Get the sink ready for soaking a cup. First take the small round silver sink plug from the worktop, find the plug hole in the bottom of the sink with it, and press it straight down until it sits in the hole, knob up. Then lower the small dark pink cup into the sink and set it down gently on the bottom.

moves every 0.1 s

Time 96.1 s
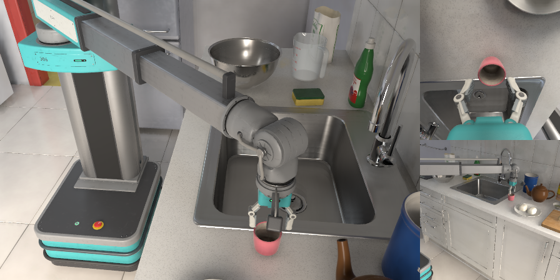C535 R528638376500600500401500511055e512589396

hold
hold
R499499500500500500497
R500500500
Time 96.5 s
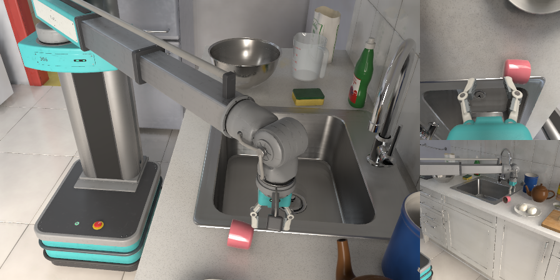C535 R528638376500600500401500511048e512589396

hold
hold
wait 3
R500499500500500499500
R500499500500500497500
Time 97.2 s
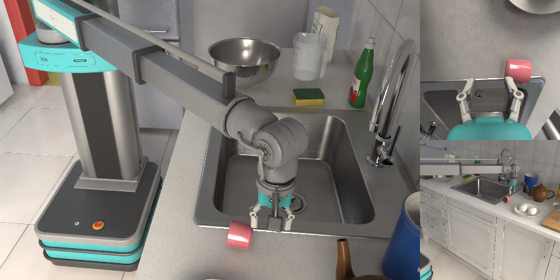C535 R528638376500600500401500511050e512589396

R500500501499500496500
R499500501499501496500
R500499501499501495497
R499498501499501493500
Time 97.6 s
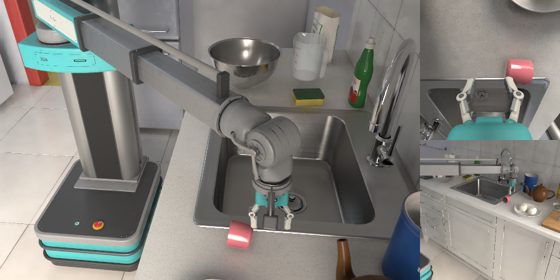C535 R528638376507600499401507512050e509589397

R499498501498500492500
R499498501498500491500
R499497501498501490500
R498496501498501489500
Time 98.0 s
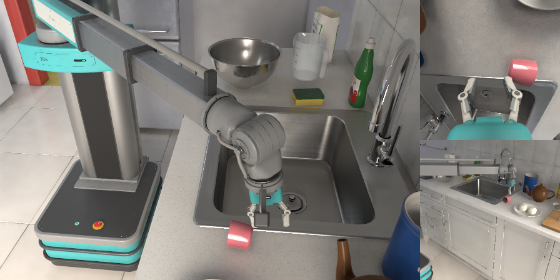C535 R528637377520598496403520513047e503589399

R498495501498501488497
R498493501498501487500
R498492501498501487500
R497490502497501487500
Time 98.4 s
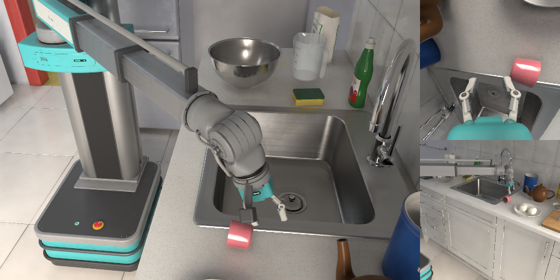C535 R527634377537593493408538513044e494589401

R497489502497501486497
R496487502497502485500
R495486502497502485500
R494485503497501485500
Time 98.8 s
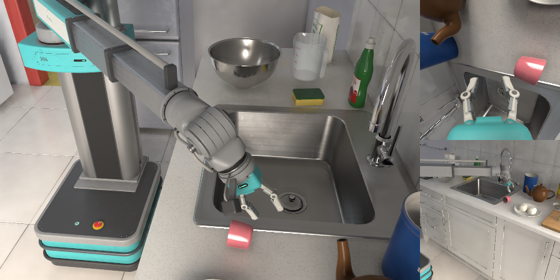C535 R525630378553584488417555513041e484589405

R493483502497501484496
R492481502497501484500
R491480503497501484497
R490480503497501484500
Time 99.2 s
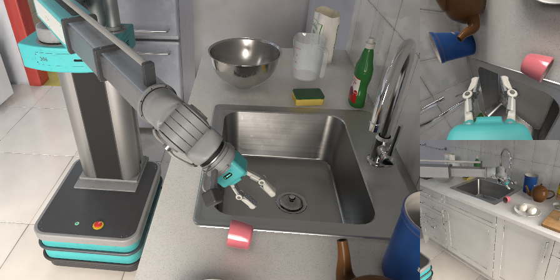C535 R522623379571569483432573511036e473589409

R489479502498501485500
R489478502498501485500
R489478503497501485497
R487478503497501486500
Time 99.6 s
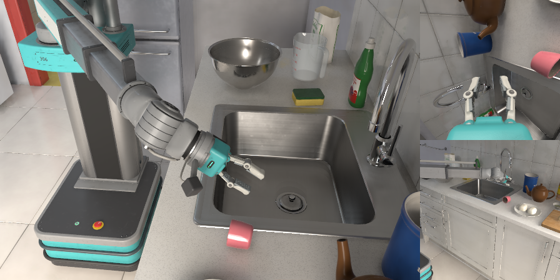C535 R517612380585548479453588509032e463589412

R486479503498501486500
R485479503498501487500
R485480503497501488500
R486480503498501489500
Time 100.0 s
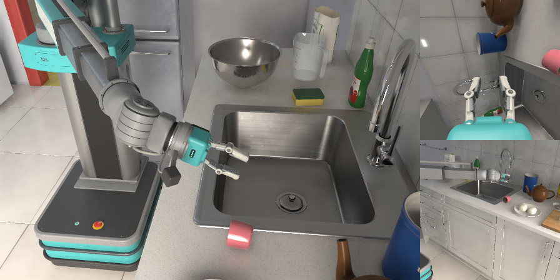C535 R511604381592530476470595506032e454589415

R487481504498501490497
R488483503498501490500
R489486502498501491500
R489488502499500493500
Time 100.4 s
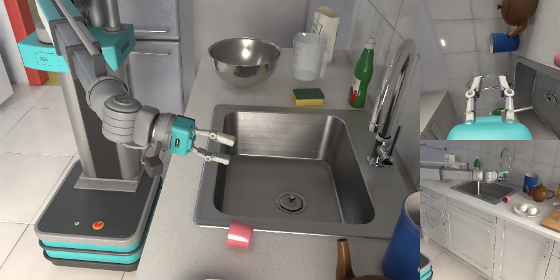C535 R505597383595516474484599503029e448589418

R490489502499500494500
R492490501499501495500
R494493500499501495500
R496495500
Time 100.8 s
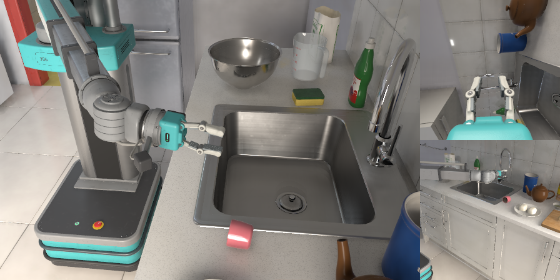C535 R502593383596508473492600502029e444589419

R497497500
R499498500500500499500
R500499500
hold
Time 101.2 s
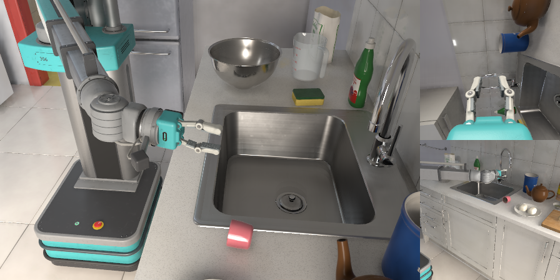C535 R501592383596507473493600502029e443589419

hold
R500501500
R500505500e500506500
R500511500e500511500
R500516500e500516500
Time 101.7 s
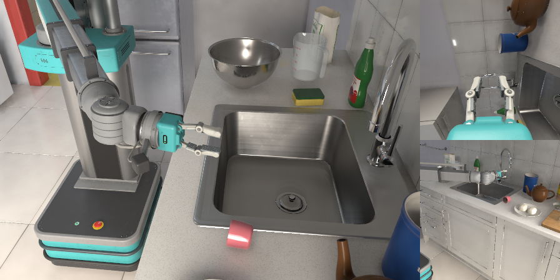C535 R501595383596507473494600502029e443591419

R500521500e500520500
R500526500e500522500
R500528500e500522500
R500527501e500522500
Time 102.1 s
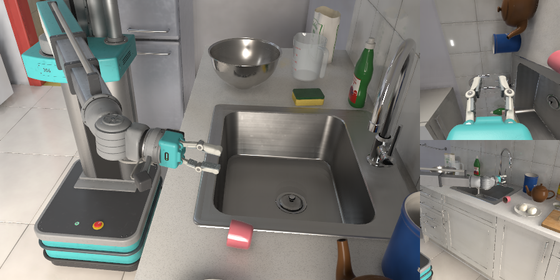C535 R501605383596508473492600502029e443601419

R500526501e500522500
R500525500e500522499
R500525500e500522499
R500526500e500522499
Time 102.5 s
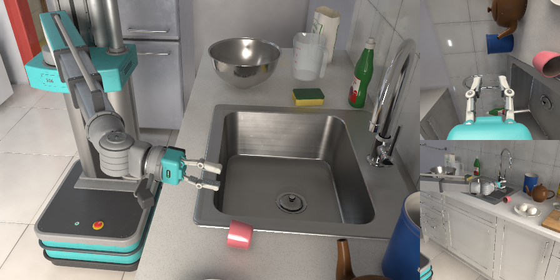C535 R501615383596508473492600503029e443611419

R500525500e500522499
R500524500e500522499
R500525500e500522499
R500526500e500522499
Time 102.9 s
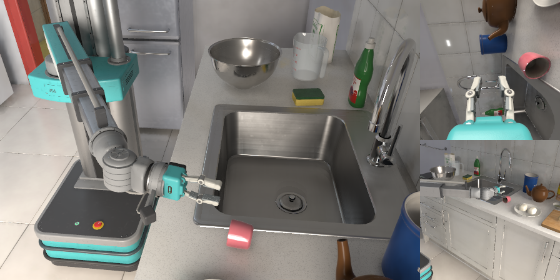C535 R501625383596508473492600503029e443621419

R500526500e500522499
R500524500e500522500
R500525500e500522500
R500525500e500522500
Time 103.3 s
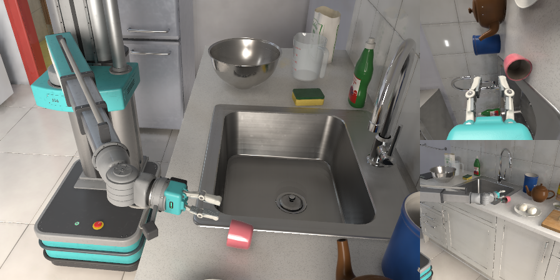C535 R501635383596508473492600503029e443631419

R500523500e500522500
R500518500e500522500
R500512500e500515500
R500505501
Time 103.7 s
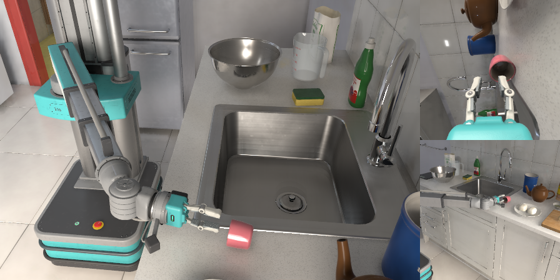C535 R501643383596507473494600502029e443639419

hold
hold
hold
R501500499
R503500499
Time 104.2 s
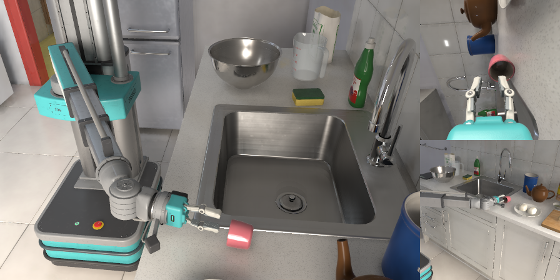C535 R501643383596507473493600502029e443639419

R505500498
R508500498
R510500497
R511500497500500500495
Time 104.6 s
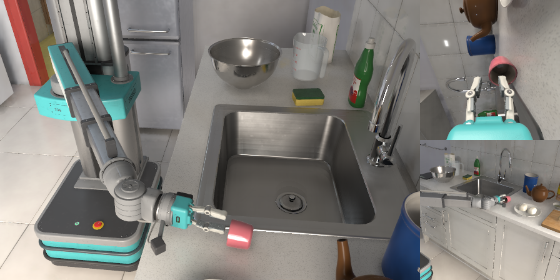C535 R505643382596507473493600502029e446639418

R511500497
R512500497500500500491
R510500497
R508500498500500500496
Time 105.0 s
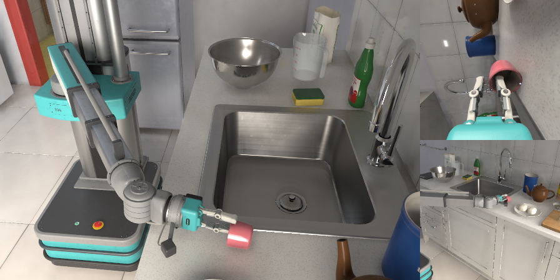C535 R509643381596507473493600502020e451639416

R506500499
R504499499
R502499499
hold
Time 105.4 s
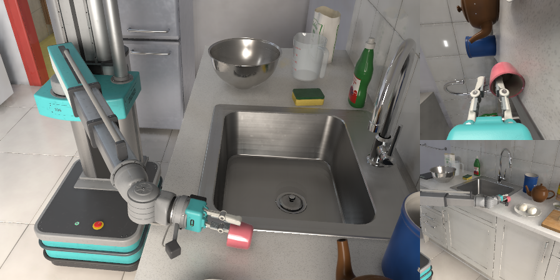C535 R511643380596507473493600502016e453639415

hold
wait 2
R500500500500500500484
hold
hold
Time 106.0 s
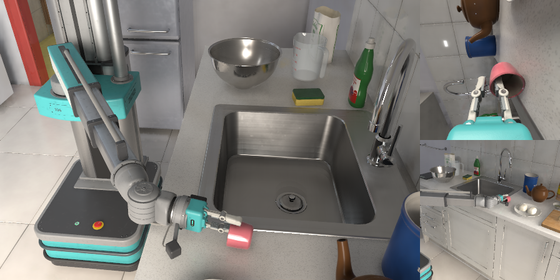C535 R511643380596507473493600502014e453639415

hold
hold
hold
hold
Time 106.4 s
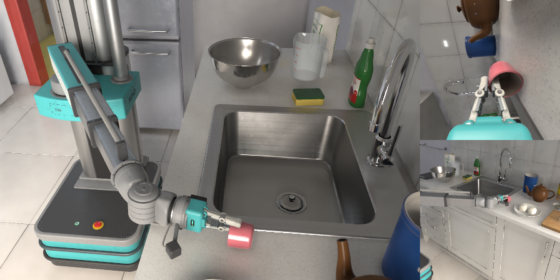C535 R511643380596507473493600502004e453639415

hold
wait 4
R500497501
R500491501e500492500
R500482500e500484499
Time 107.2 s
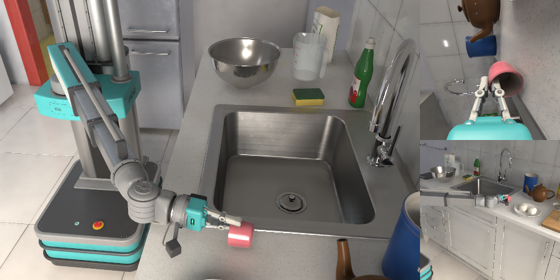C535 R511641380596507473493600502004e453638415

R500476500e500478499
R499475500e499477499
R500478500e499479500
R500485500e500486499
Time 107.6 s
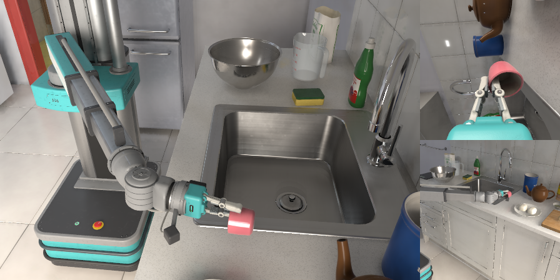C535 R511632380596507473493600502004e453628415

hold
hold
hold
hold
hold
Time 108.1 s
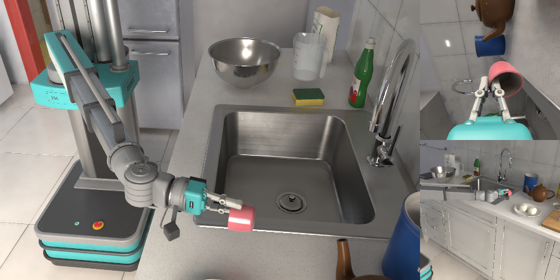C535 R511630380596507473493600502004e453627415

R501500501
R503499503
R504499505
R505500506
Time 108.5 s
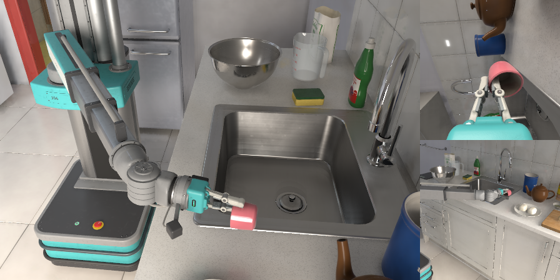C535 R513630382596507473493600502004e454627416

R506500507
R507500508
R507499509
R509499510
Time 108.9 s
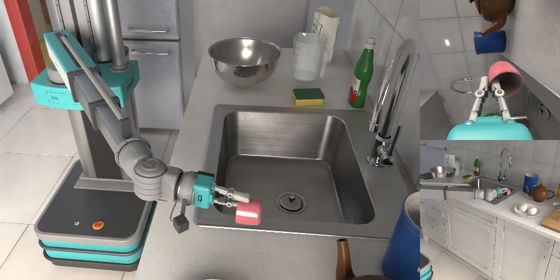C535 R516630385596507473493600502004e456627419

R511500511
R513500512
R513500513
R514500514
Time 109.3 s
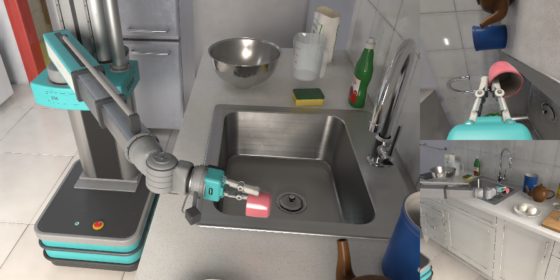C535 R521630390596507473493600502004e461627424

R515500516
R516500517
R516500519
R518502520500499501500
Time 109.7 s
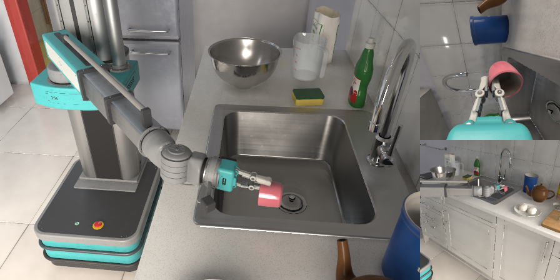C535 R528631397596507473493600502004e467627431

R519504520500499502500
R520506521500500503500
R519508521501500505500
R518509522501499506500
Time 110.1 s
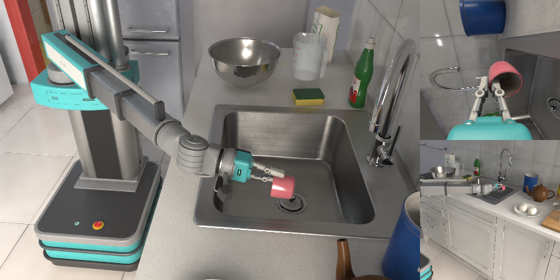C535 R537634407596514474487599503004e474627438

R518511522501499506500
R518512523501500507500
R518514524502500508500
R517516524502499509500
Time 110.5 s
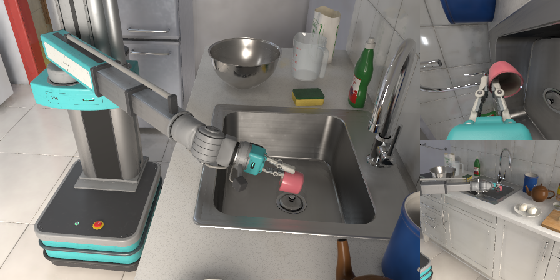C535 R545639417594525475476597505004e482627447

R517517524502499510500
R516518525502499511500
R515519525502499512500
R514520525502499513500
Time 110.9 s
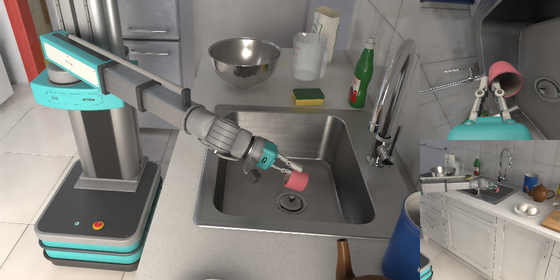C535 R552647427589541477460591508004e490627455

R513521525502499513500
R511520525502499513500
R509520524502499514500
R508520524503499515500
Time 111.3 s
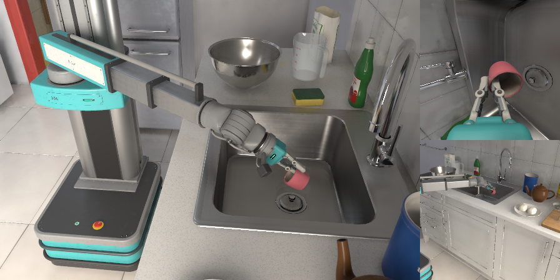C535 R556654437581556480445583509004e498627463

R507520524503499515500
R506519524503498515500
R504518523503498515500
R502517523503499515500
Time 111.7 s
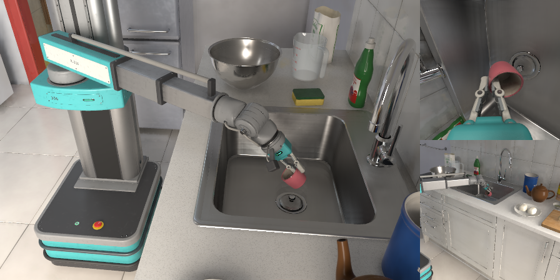C535 R559664448565575485426566512004e507627470

R499516523502499515500
R497515522502499516500
R496513521503499515500
R496512520503499515500
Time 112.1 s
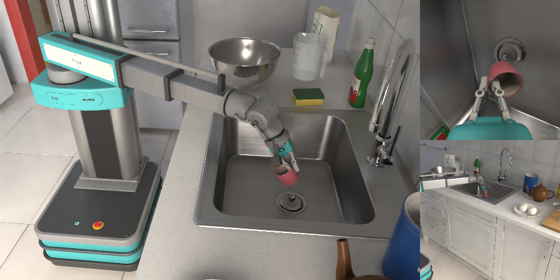C535 R558669456549586488414550513004e514627477

R496510519503499515500
R495509517502499514500
R494508516502499513500
R493507514503499512500
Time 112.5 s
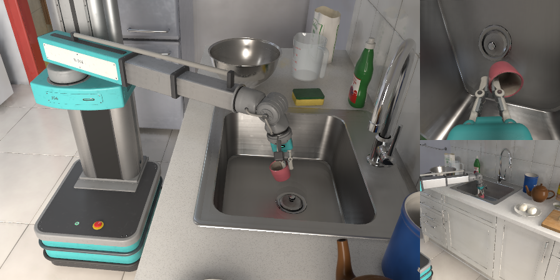C535 R556674465528596492405529513004e520627482

R493506513503499512500
R492504512502499512500
R492503511502499511500
R492502508502499510500
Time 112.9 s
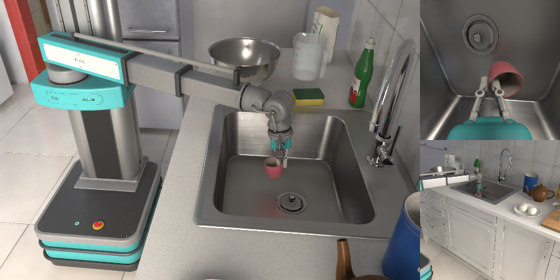C535 R552675470512599496401512512004e525627484

R492501507501499509500
R492501505501500509500
R493500504501500508500
R494500502501499507500
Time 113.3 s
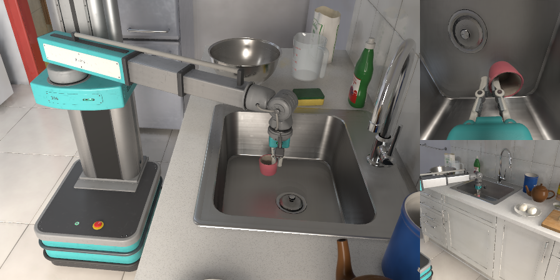C535 R549676472499600497401500512004e528627486

R494499502501499506500
R494499502501500504500
R495499501501500503500
R496499500501500502500
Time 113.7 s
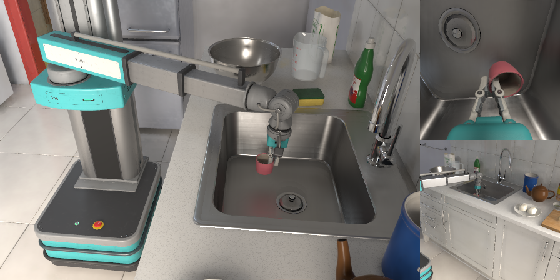C535 R547676472493600499401493511004e528627486

R498500500500500502500
R499499501500500501500
hold
R499500500
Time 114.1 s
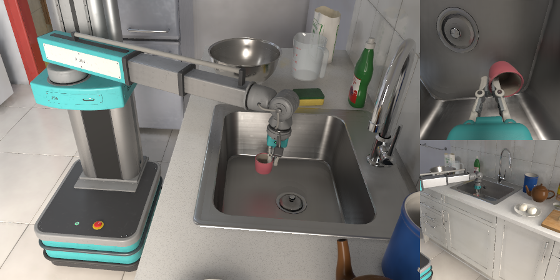C535 R546676473492600499401492511004e529627486

hold
hold
hold
R500502500
R500509500e501509500
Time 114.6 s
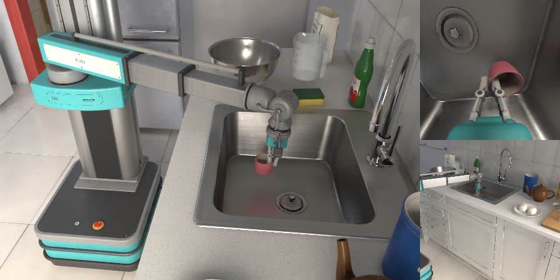C535 R546676473492600499401492511004e528627485

R500517500e501517500
R501523500e500521500
R500525500e500522500
R500522500e500522500
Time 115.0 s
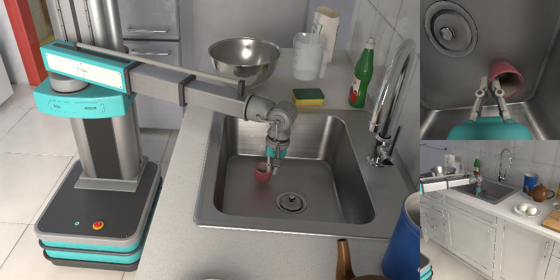C535 R546685473492600499401492511004e528636485

R500516500e500516500
hold
hold
hold
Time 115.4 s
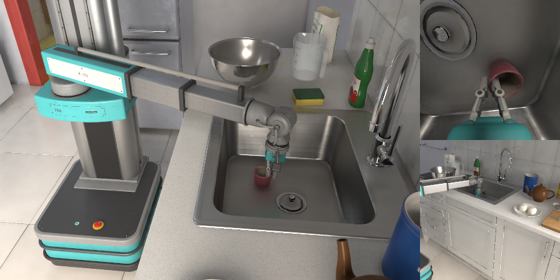C535 R546689473492600499401492511004e528640485

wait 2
R500501500
R500503500
R500503500
hold
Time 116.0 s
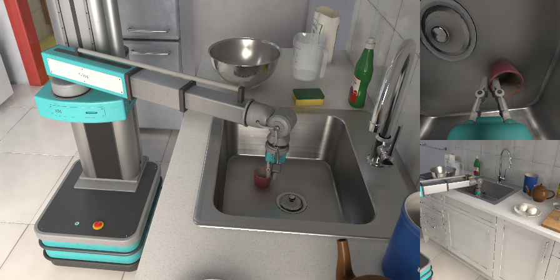C535 R546689473492600499401492511004e528641485

hold
hold
hold
R500501500
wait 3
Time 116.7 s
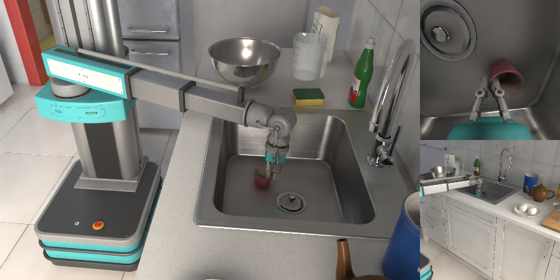C535 R546690473492600499401492511004e529641485

R500501500500500500518
hold
hold
hold
